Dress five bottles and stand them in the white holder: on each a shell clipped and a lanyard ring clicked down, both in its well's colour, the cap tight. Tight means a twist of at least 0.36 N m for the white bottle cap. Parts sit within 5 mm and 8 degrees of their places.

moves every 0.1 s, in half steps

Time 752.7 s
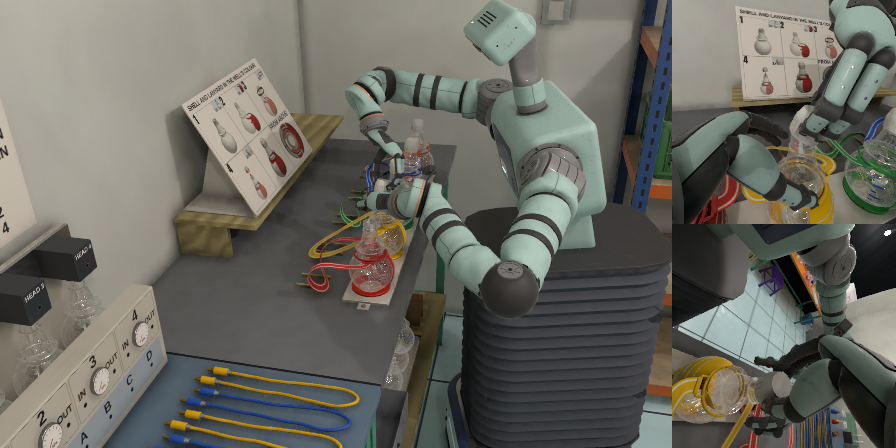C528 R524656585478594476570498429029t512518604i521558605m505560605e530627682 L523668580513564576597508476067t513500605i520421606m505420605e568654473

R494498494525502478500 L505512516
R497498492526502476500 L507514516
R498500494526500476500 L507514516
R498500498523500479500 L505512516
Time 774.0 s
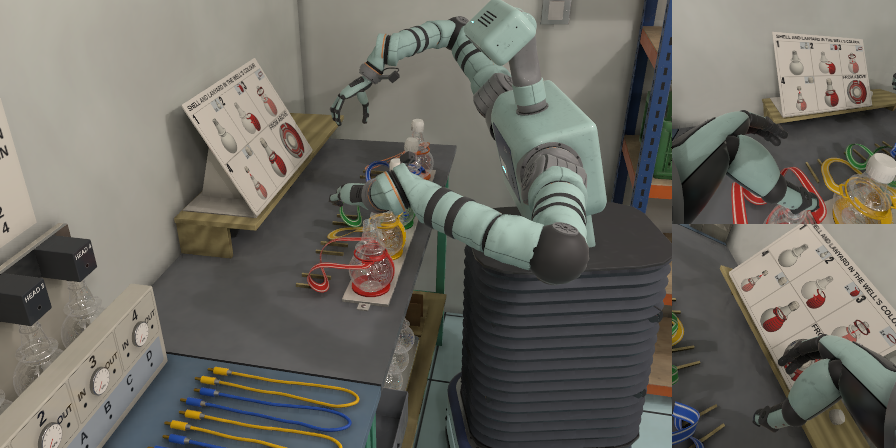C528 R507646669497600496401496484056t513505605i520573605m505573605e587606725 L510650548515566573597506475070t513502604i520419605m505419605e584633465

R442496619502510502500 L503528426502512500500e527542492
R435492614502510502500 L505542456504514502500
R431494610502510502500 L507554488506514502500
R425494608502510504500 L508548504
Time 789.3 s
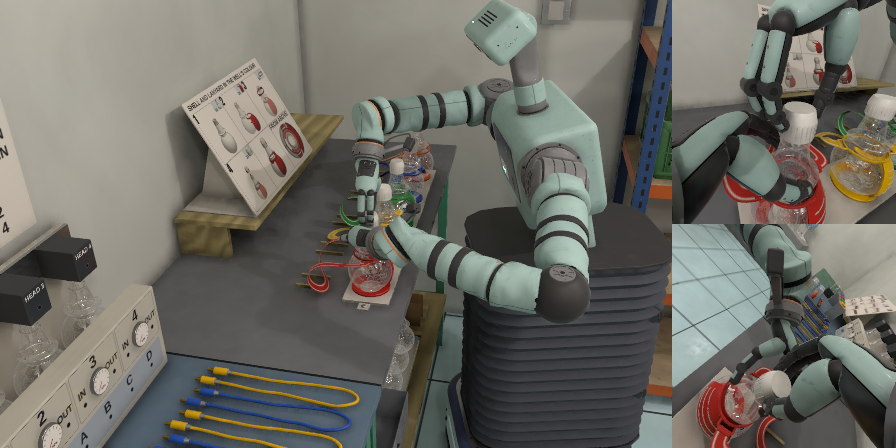C528 R514658550500600501463501407028t511518604i520559605m506559604e527636642 L514673549522564574593509464045t514489604i520437606m505427605e585652466

R502504502500606500500
R504504502500606500500 Li499510498
R502504502500606502500
R502504502500606502500
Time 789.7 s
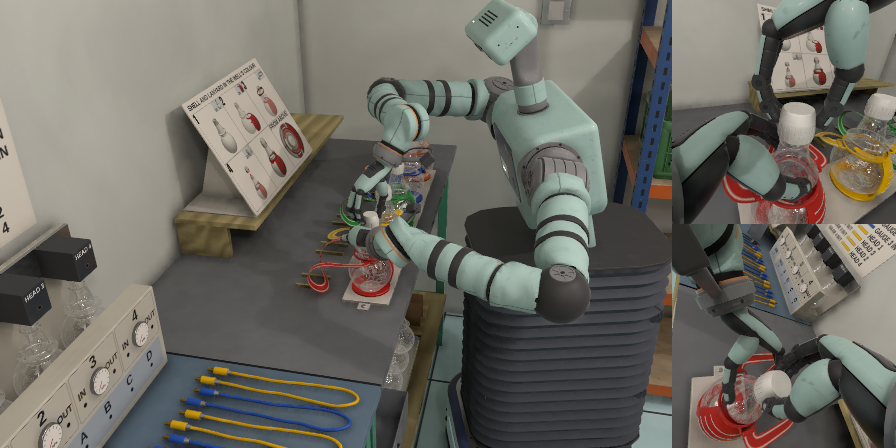C528 R514658550500600500407500463028t511518604i520559605m506559604e531619634 L514673549522564574593509464042t514489604i520438605m506429604e585652466

R502502502500600500500e541456422
R502502502500562500500t505521494i498488497
R502502502502522502500
Re502506492
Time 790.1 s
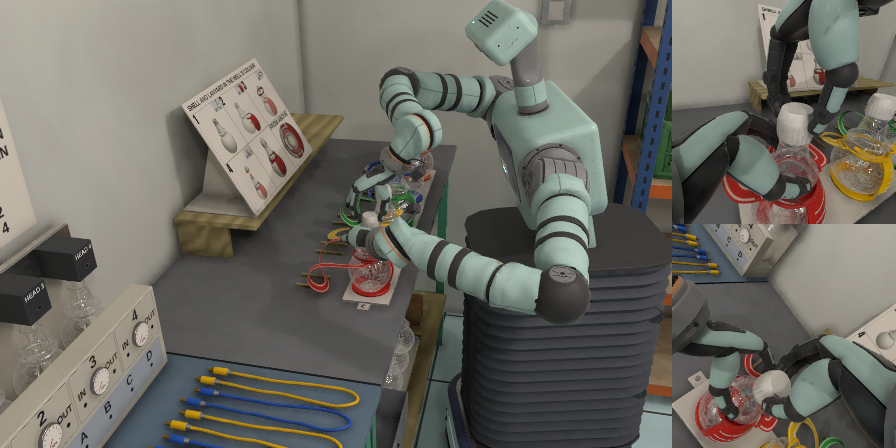C528 R514658550500600500401500510028t512518604i520559605m506559604e537612623 L514673549522564574593509464042t514488604i520438605m506429604e585651466

hold
hold
R502498502
hold
R502498502
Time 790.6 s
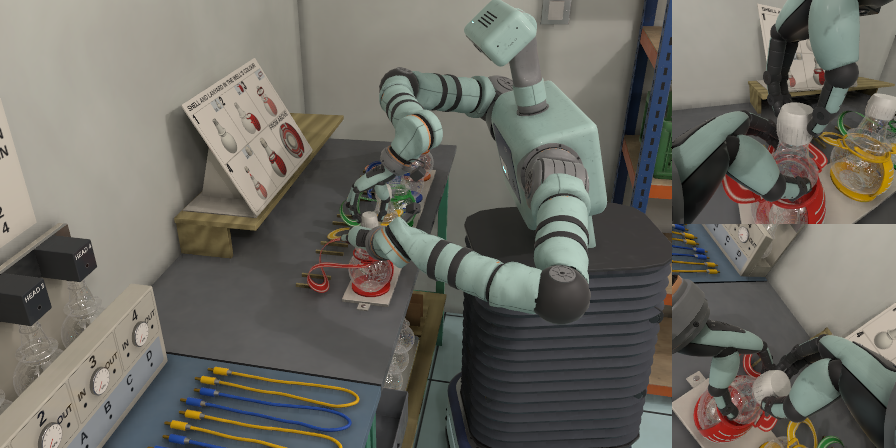C528 R514658550500600500401499510028t513518604i520559605m506559605e536613623 L514673549522564573593509464042t514488604i520438605m505429604e585651466

hold
Rt503518496i499490498m499492498
R502500502500498500500t501508499i500496499m500497499
R504502502500496500500t500499500i500501500m500501500
R504504502t500499500
Rt500498500i500502500m500502500
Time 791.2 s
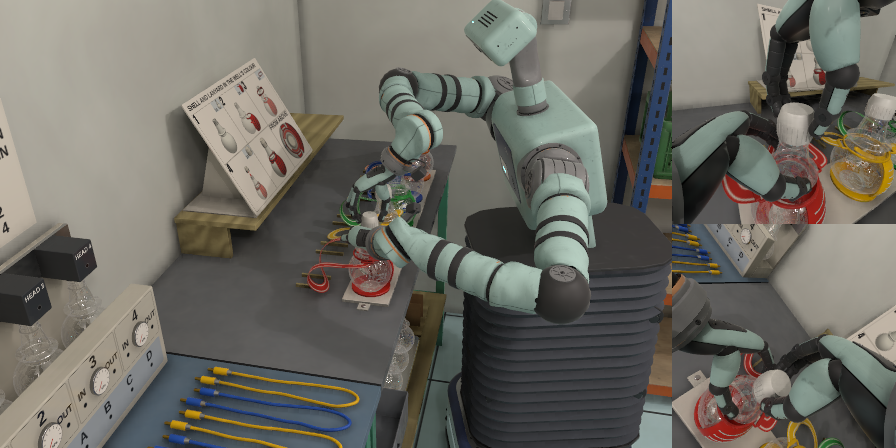C528 R514659550499600500400499509031t512517604i520561605m506560605e536613624 L514673549522564573593509464042t514488604i520438605m505429604e585651466

Rt500498500i500502500m500502500
R502498502500498498500t500495500i500504500m500504500
R502496502500472498500t500493500i500508500m500508500
R500498502500442500500i500506500
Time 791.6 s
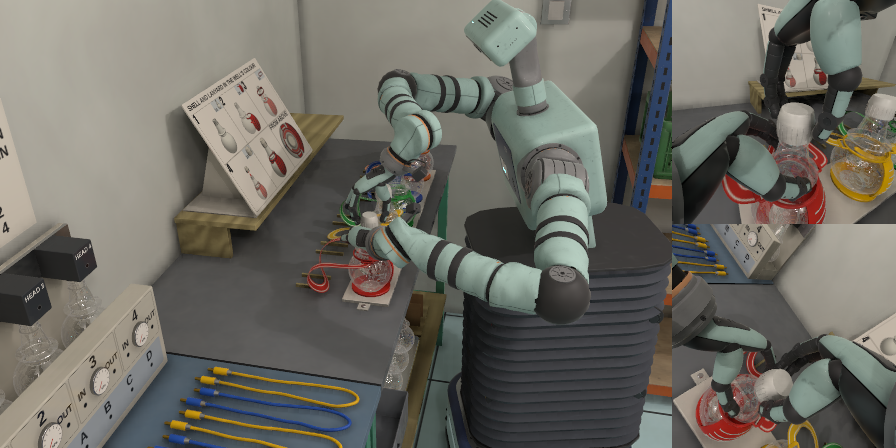C528 R514659550500600501400500499040t512512604i520565605m506565605e535615626 L514673549522564574593509464042t514488604i520438605m505429604e585651466

R500498504498426500500t500497500
R500498504498420500500m500501500
R502498502500420500500
R502498502500420500500
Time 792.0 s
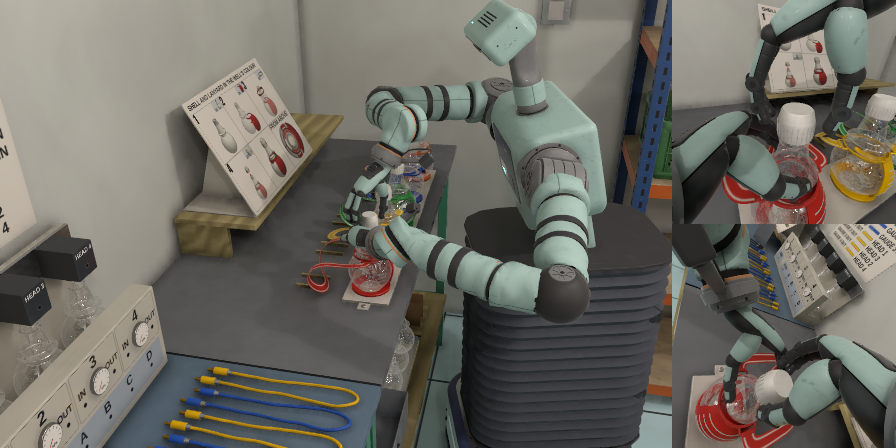C528 R514659550500600501418500443047t512509604i520569605m506569605e528628637 L514673549522564574593509464042t514488604i520438605m505429604e585651466

R502498502500418500500
R502498502500418500500
R502498502498418498500e502552502
R504498502498418498500m500501501
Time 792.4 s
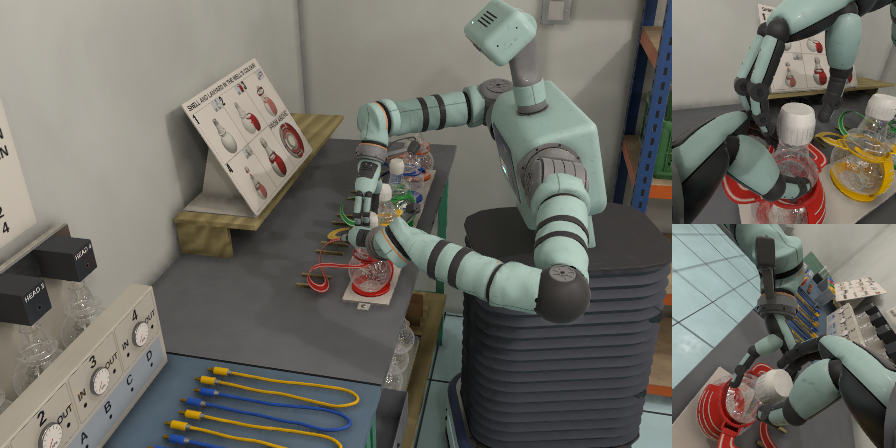C528 R514659550500600500467500406047t512509604i520569605m505568605e527640641 L514673549522564574593509464042t514488604i520438605m505429604e585651466

R504498502500420500500
R502498502500420502500
R502498502500418500500
R502498502500418500500
